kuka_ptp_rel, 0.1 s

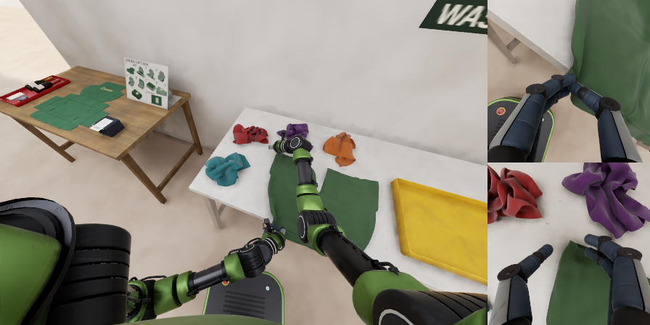R joints -6 31 69 38 -65 71, 792 -104 77, 65 -5 -76, 4 -99 9, 48, tips 0 -33 146, 12 32 146, -12 32 147. L joints -63 -20 119 -26 -36 169, 350 -87 28, 64 -9 -77, 21 -94 28, 0, tips 0 7 145, 12 1 146, -12 -5 146. Torso joints 571. Base. Head 8 52. Camera 107 10 790, 61 9 -79, 14 -99 0

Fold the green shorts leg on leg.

R: PTP_REL {A1 -0.09, A2 0.96, A3 -3.09, A4 -0.08, A5 0.96, A6 -1.39}
R: GRIP(38.6)
R: SET_thumb({thumb_x 0.0, thumb_y 6.5, thumb_z -1.7})
R: SET_index({index_x 0.0, index_y -4.8, index_z -1.1})
R: SET_middle({middle_x 0.0, middle_y -3.4, middle_z -0.8})
L: PTP_REL {A1 -0.05, A2 -0.01, A3 0.02, A4 -0.07, A5 -0.03, A6 0.06}
